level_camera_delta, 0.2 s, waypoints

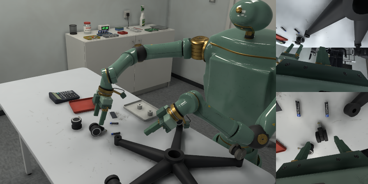R -161 614 1042, -24 97 -11, 40 0 -92, 78. L 58 567 868, -75 67 1, -1 0 -100, 0. Base. Camera 698, 1 42 91, 100 -3 0

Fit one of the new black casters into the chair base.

R490540490500501501500 L500500501501501499500
